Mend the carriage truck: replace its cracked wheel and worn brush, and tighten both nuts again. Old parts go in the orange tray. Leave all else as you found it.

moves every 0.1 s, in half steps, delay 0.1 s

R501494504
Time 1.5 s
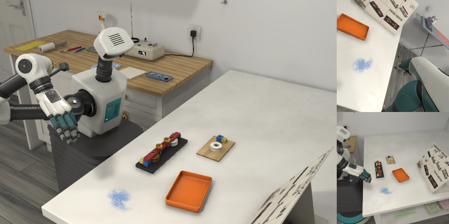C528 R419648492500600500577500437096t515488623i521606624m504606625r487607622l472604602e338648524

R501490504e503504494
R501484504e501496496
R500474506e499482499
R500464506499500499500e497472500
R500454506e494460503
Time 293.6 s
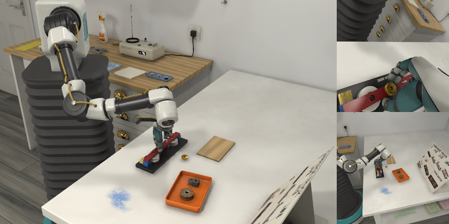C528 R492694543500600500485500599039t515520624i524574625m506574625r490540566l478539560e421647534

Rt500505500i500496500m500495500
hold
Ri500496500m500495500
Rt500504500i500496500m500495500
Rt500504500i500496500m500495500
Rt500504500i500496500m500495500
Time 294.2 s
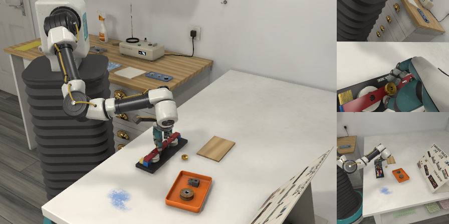C528 R492694543500600500485500599026t515526624i524568625m506567625r490540566l478539560e421647534

Rt500504500i500496500m500495500
Rt500504500i500496500m501500500
R499498501500506500500t500499500i500496500m500501500
R499498501500518500500t500505499i499499500m500496499
R499498501500530500500t501513496i499496498m499492497r500501498l501501498
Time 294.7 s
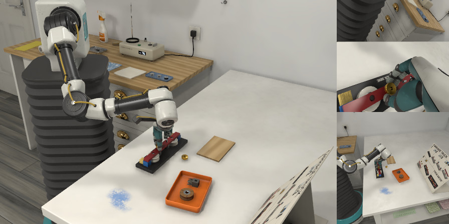C528 R492695543499600500490499599021t515528625i524563626m506564626r490540566l478539560e420647533

R499496501499534499500r500500497
R499496501499536499500t502514496i499494498r500500497l501500497
R500498503500536500500t502514496m500493497r500500497l501500497
R500498503500536500500i498493498r500500497
R500496503500538500500t502515495m500492497r500500497l500500498
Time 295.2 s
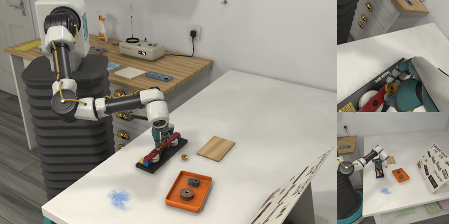C528 R492695543499600500519500598018t515530624i524563625m506563625r490540561l479540556e412643527

R500496503500540500500t502514496m500493498r500501497l500500498
R500496503500542500500l500500498
R500496503499542499500r500501498l500501498
R500496503499542499500
R500496503500542500500r500501498l500501498
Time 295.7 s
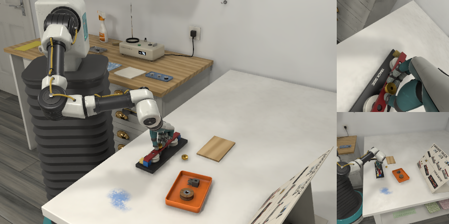C528 R491695543500600500551501586018t515530624i523563625m506563625r490541558l478540553e403636520

R500498503500542500500
R500498503500542500500
R500498503499542499500t501514496r499501499l500501499
R501498501500542500500
R500498503500540500500
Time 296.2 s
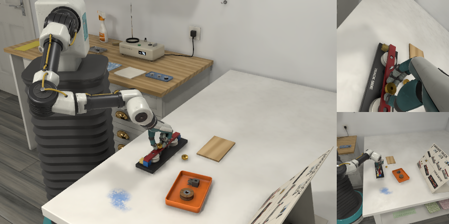C528 R491695543500600500577500563018t515530624i523563625m506563625r490542556l478542551e396631517

R501498501500542500500
R501498501500542500500
R501498501500542500500
R501498501499542499500t502515496m500492497r500501500
R501498501499542499500t502514496m500493497
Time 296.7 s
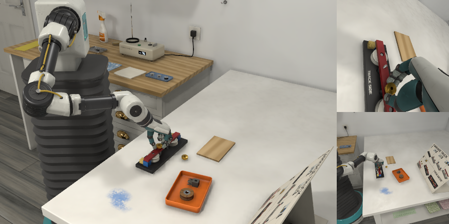C528 R491695543500600500594500533018t515530624i523563625m506563625r490543556l478542551e391634519

R501498501500542500500
R500498500500542500500t501514496i499494498
R501498501499542501500
R501498501499542501500
R501496501500542500500
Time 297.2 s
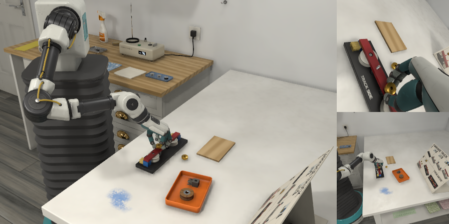C528 R491695543500600500600500499018t515530624i523563625m507563625r490543556l478542551e388646528

R501498501500540500500t501515495
R501498501499540501500t501514496
R501498501499542501500
R500498503499542501500t501516495i499493498m499493497
R500498503499542499500t501514496i499494499
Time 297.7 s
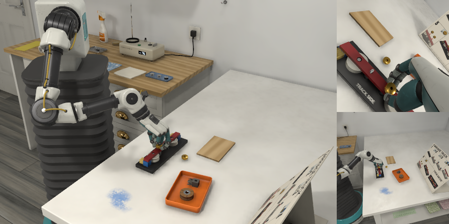C528 R491695543500600501594500465018t515530624i524563625m506563625r490543556l478542551e389659542

R500498503500542500500
R500498503500542500500m500494498
R500498503499542501500
R500498503499540501500
R501498501499542501500
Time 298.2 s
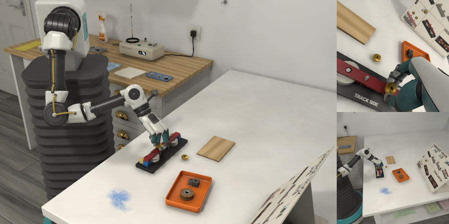C528 R491695543500600501576500435018t515530624i524563625m506563625r490543556l478542551e395668558

R501498501499540501500
R501498501499542501500
R499498501500542500500t501514496
R500498500500542500500
R500498500500540500500
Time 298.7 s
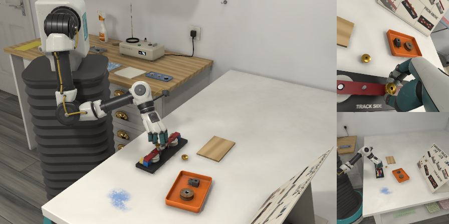C528 R491695543500600501549500413018t515530624i524563625m506563625r490543556l478542551e403671569

R501498501499542501500
R501498501499542501500t501517495i499493498m500493497
R501498501499542501500t502516495i499494498
R500498500500540500500t502514496
R499498501500542500500t503517495i499494498
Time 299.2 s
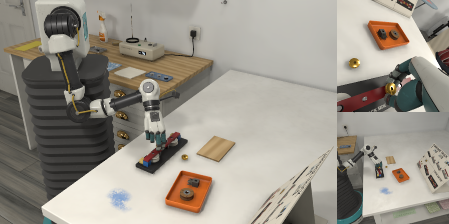C528 R492695543500600500516500401018t514530624i524562625m506562625r490543556l478542551e412672576

R499498501500534500500t503519494i499493498m500492497
Rt503521493i499492497m500491496
Rt502514496i499495499m500494498
R499496501500500500500t503517495i499494498m499493497
Rt503515496i499495499m499494498
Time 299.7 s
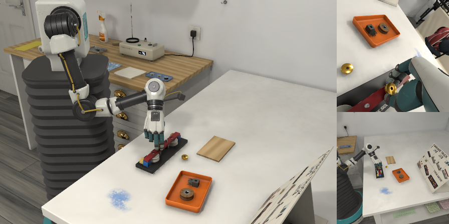C528 R492695543500600500501500400018t514530624i524562625m506562625r490543556l478542551e415671577

Rt502512497i499496499m500495498
R500498500t500504499i499499499m501498499
Rt500499500i500501500m501501500
Rt500497500i500503500m500503500
Rt500496500i500505500m500505500
Rt500491500i500509500m500510500r500498504l501498504
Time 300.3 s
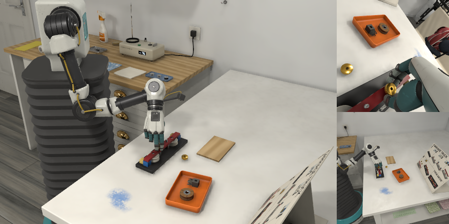C528 R492695543500600500501500400025t514526624i524566625m506566625r490543556l478542551e415671577

Rt501493500r500499504l500499503
Rt501496500r500498506l501498506
Rt501500500r500500504l500499503
Rr500501503l500500503
Rr500500502l500500502
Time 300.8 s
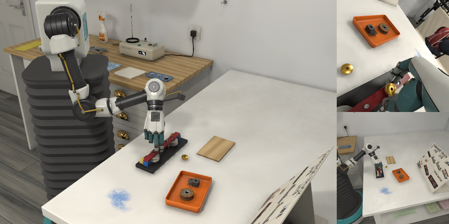C528 R492695543500600500501500400038t515520624i524573625m507574625r490542563l478540557e415671577

R499496501r500500502l501499502
R499496501500496500500l501500501
R499496501500472500500r500499501l501500501
R500496503500446500500r500499501l500500501
R497496503500428500500
R497496503500426500500r500500501
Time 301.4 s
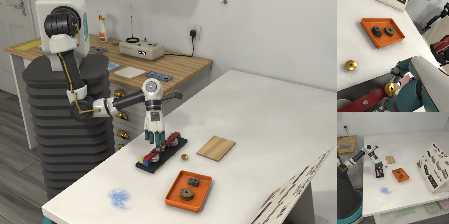C528 R492695543500600500524500403038t515520624i524573625m507574625r490541565l479539559e408672573

R499496501500424500500r500500501
R501496501501424499500
R501496501501424499500
R500498503501426499500
R500498503500426500500
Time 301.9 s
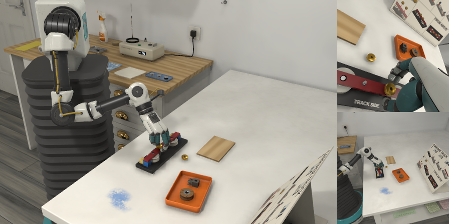C528 R492694543499600500577501436038t515520624i524573625m507574625r490540566l479539560e394666554

R500498503501424499500
R500496503501424499500
R500496503501424499500
R501496501501424499500
R501498501500426500500
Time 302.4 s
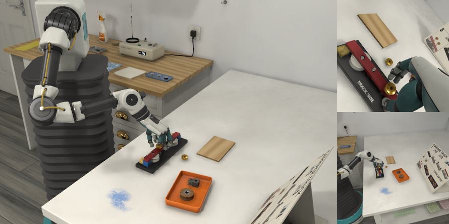C528 R491694543500600500600500494038t515520624i524573625m507574625r490540566l479539560e388646528

R501496501500426500500
R501496501501426501500
R501498499501426501500
R504498499501426501500
R504496499501424499500
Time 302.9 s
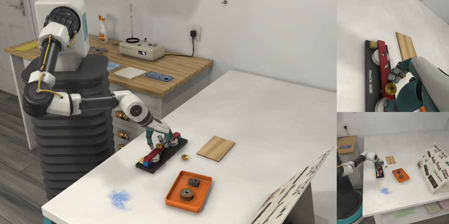C528 R491695543499600499585501553038t515520624i524573625m507574625r490540566l479539560e395631517

R504496501501424499500
R501496501500424500500
R501498504501424501500
R500496503501424501500
R500496503500424500500
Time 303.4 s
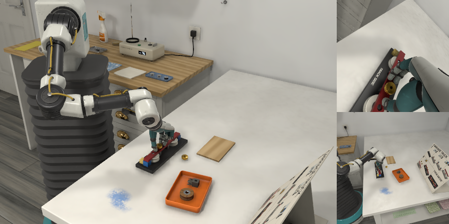C528 R492695543500600500537500593038t515520624i524573625m507574625r490540566l479539560e408640524

R499496501500424500500
R499498501499428501500
R499498501499452501500
hold
hold
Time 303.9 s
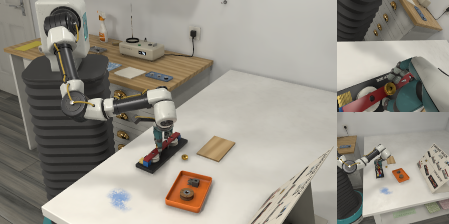C528 R492694543500600501485499599038t515520624i524573625m507574625r490540566l479539560e421647534

R497496500499500501500
hold
hold
hold
Rt500505500i499496500m500495500
hold
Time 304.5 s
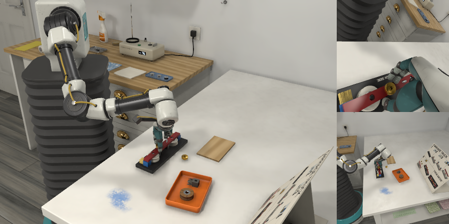C528 R492694543500600500485500599038t515520624i524573625m507574625r490540566l479539560e422647534

Rt500505500i500496500m500495500
Rt500504500i500496500m500495500
Rt500504500i500496500m500495500
Rt500504500i500496500m500495500
Rt500504500i500496500m500495500
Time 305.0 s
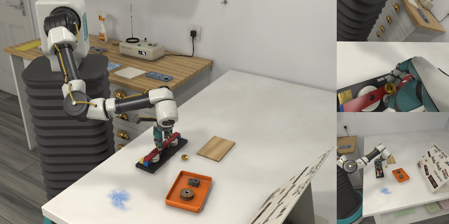C528 R492694543500600500485500599022t515528624i524565625m507565626r490540566l479539560e422647534

Rt500499500i500496500m500499500
R499498501500506500500t500507498i500498499m500496498r500500499l500500499
R499498501500520500500t501516495i499495498m499493496r500500497l501500497
R499498501499530499500t501519494i499493497m499492496
R499498501499534499500t501514496i499495499m500494498r500500497l501501497
R499498504500534500500i499494498m500493498r500500497l501500497
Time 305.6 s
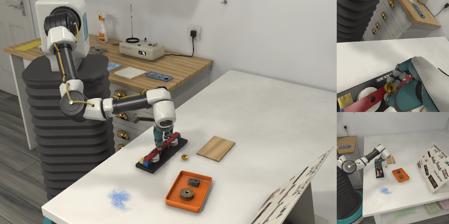C528 R492695543500600500498500600018t515530624i524564625m506563625r490540563l479539557e417646530

R499498504500534500500l500500498
R500500503500536500500t503515496r500500497l500500498
R499500501500540500500t503516495i499494498m500492497l500500498
R499500501500542500500t503519494i499493498r500501497l500501498
R499498501500542500500t503521493i498492498m499491496l500501498
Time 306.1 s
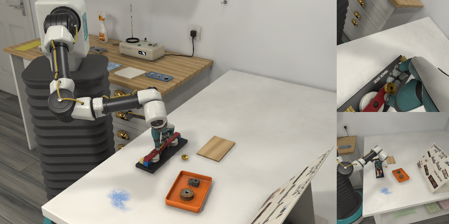C528 R492695543499600500529500596018t515530624i524563624m506563625r490540559l479539553e408641524

R499498501500542500500r500501498
R499498501499542499500r500501498l500501499
R500500503499542499500t503520493i499491497
R500500503500542500500
R501498501500542500500r500501499l500501500
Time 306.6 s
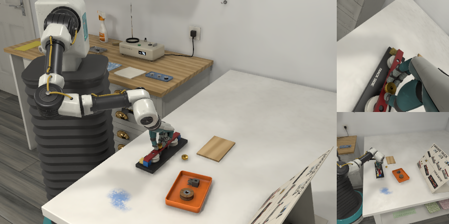C528 R491695543500600500560500580017t515531624i524563625m505562625r490542556l478541551e400633518

R501498501500540500500
R500498503499542499500
R500498503500542500500t502513496i498494498m501494498
R500498503500542500500t502514496
R500498503500542500500t502516495i498492498m500492497
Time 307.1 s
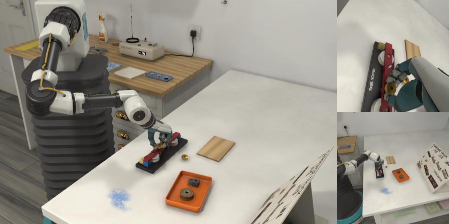C528 R491695543500600500584500555018t515531624i524564625m506563625r490543556l478542551e394630517

R500498503499542499500t502518495i499491498
R500498503500542500500t502519494m500491497
R501498501500542500500t503520493i499490497m500491496
R503500503500542500500t502516495i498492498m500492497
R501500504500542500500
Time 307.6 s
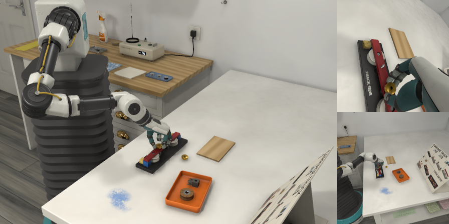C528 R491695543500600501597500523017t515531624i524564625m506563625r490543556l478542551e389638521

R500498503499542501500t503519494i498491497m499491497
R501498501499542501500t503520493
R501498501499542501500m500491496
R503498503500542500500t501513496i499494498m500494498
R503498503500542500500t502516495i499493498m500494497
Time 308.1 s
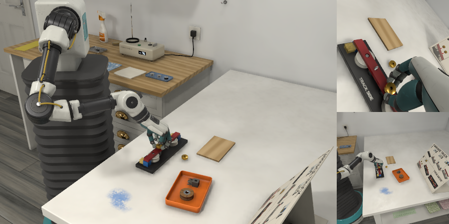C528 R491695543500600501599500488017t516531624i523564625m506562625r490543556l478542551e388651533

R503498503500542500500t501515496
R501498501499540501500t502517495i499492498m500493497
R503498503499540501500t502520493i499491497m500492497
R503498503499542501500
R503498503497542500500t502518494i498492497m500493497
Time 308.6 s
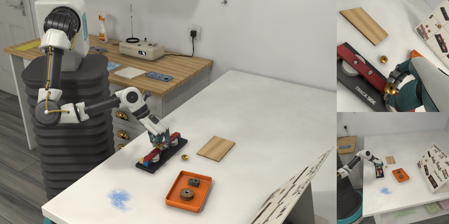C528 R491695543500600501589501455017t515530624i524563625m506562625r490543556l478542551e391663548

R501498501497542500500t503520493i498492497m500491496
R501500501500540500500
R501498501500540500500
R501498501500540500500m500492497
R501498501499542501500
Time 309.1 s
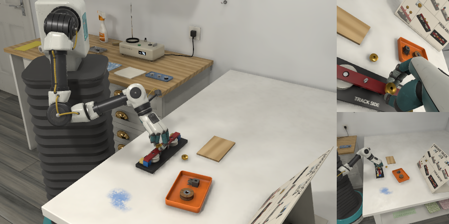C528 R491695543500600501569500427017t515530624i523563624m506562625r490543556l478542551e398670562

R501498501499542501500
R501498501499542501500
R501498501500542500500
R503498500500542500500
R503498500500542500500
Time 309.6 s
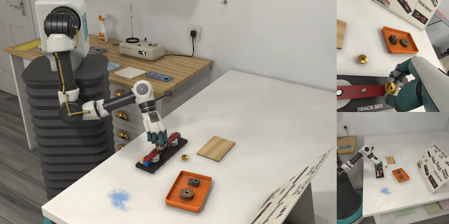C528 R491695543500600501539500408018t515530624i523563624m506562625r490543556l478542551e406672572

R501498501499542501500
R501498501499540501500
R501498501499542501500
R500498500500534500500
hold
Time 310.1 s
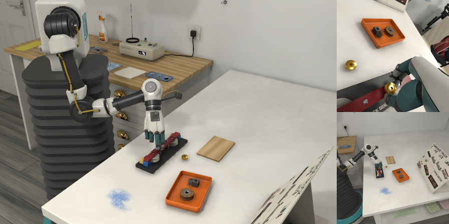C528 R492695543500600500506500400018t515530624i523563624m506562625r490543556l478542551e415671577

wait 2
Rt502511497i499496499m500496498
Rt499500500i500499500m500499500
Rt500498500i500502500m500502500
Rt500496500i500504500m500504500
Rt501492500i500510500m500511500r500499502l500499501
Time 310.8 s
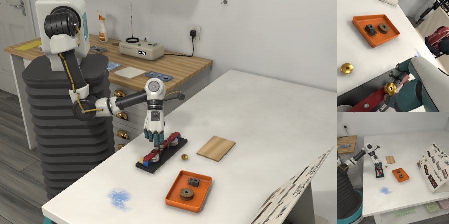C528 R492695543500600500501500400023t514527624i523565625m506565625r490543556l478542551e415671577

R500498503t501492500i500508501r500497503l501498505
Rt501495500m500506500r500498506l500499503
Rm500501500r500499504l501498503
Rl501498503
R499496501r500500502
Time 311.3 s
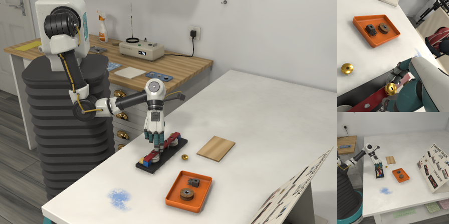C528 R492695543500600500501500400039t515520624i524573625m506574625r490540562l479539556e415671577

R499494501500486500500r500500502
R499494501500458500500r500500502l500500502
R499496501500436500500r500500502
R499496501500426500500r500500502
R499496501500424500500l500501501
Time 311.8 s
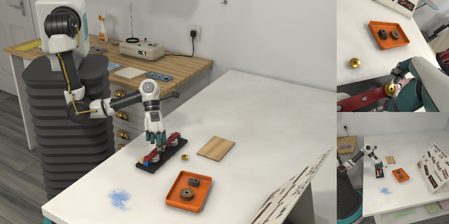C528 R492695543500600500536500407039t515519624i524573625m506573625r490540565l479538559e407672572

R499498501500424500500
R500498503501424499500
R500496503501424499500
R500496503501424499500
R499496501501424499500
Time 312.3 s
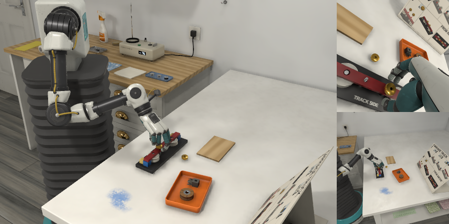C528 R492694543499600500584500446039t515519624i523573625m506573625r490540566l479539560e393665552

R500498503501426499500
R501498501501426499500
R501498501501426499500
R501498501500426500500
R501498501500424500500
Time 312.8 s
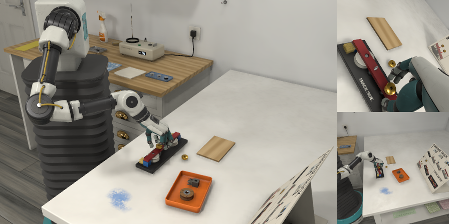C528 R491695543500600500600500506039t515519624i523573625m506573625r490540566l479539560e388644526

R501498501501424501500
R501496499501424501500
R503498500501426501500
R503498500501426499500
R501496501501426499500
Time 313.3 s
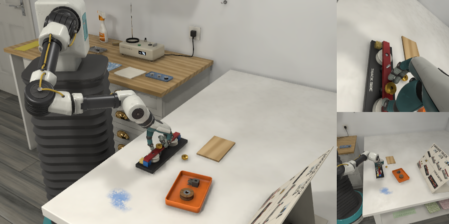C528 R491695543500600500577501563039t515519624i523573625m506573625r490540566l479539560e396631517

R500496500500424500500
R500496503501424501500
R501498504501422501500
R501498504500422500500
R501498504500424500500
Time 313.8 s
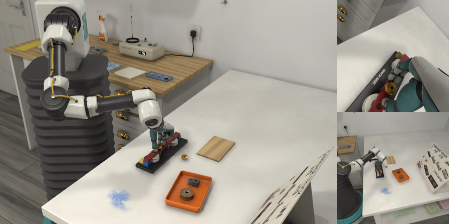C528 R492695543500600500525500597039t515519624i523573625m506573625r490540566l479539560e410642525

R501496501499424501500
R499496501499440501500
R499496501499466501500
hold
hold
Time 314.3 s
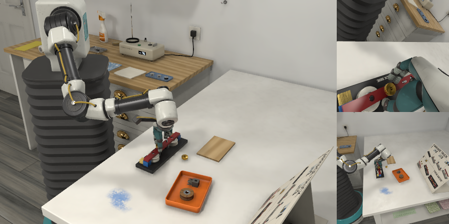C528 R492695543500600500485500599039t515519624i523573625m506573625r490540566l479539560e421647534

hold
Rt500505500i500495500m500495500
hold
Ri500494500m500495500
Rt500504500i500495500m500495500
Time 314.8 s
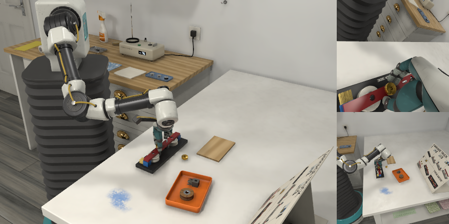C528 R492695543500600500485500599029t515524624i523568626m506568625r490540566l479539560e421648534

Ri500494500m500495500
Rt500504500i500494500m500495500
Rt499504500i500499500m500495500
Rt499504500m500500499
Rt500504499i500495499m500498499
Rt501511497i499491498m500494498r500501498l500500498
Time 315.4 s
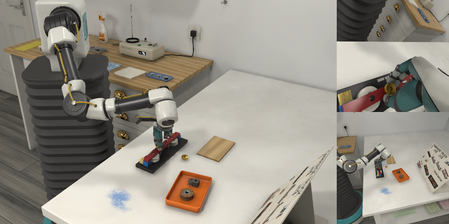C528 R492695543500600500485500599020t515529624i524563626m506564625r490540565l479539560e421648534

Rt502517494i498488496m499490496r500500497
Rl501500497
R499496501500502500500t501518494i498487496m500490496r500500497
R500496503500512500500r500500497l501501498
R500498503500524500500t502519494r500500497l500500498
R499498501499532499500r500500497l500500498
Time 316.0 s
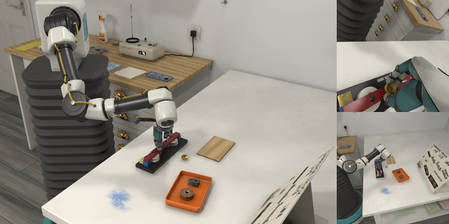C528 R492695543499600500492500600018t515529624i524561626m507562625r491540560l479540555e419647533

R499498501499536499500t502520494l500500498
R500498500500536500500m499490496r499501498l500501498
R500498500500536500500t503521494r499501498l500501498
R500498500500536500500
R500498500499540499500
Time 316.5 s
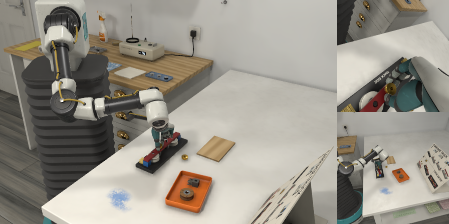C528 R492695543499600500522500598017t514530624i524561626m506562625r490541557l479541552e411642526

R500498500500542500500t504520493i497487496r500501499l500501499
R499498501500542500500
R500500500500542500500
R500500500499542499500t504520493i498487495r500502499
R500500500499542499500
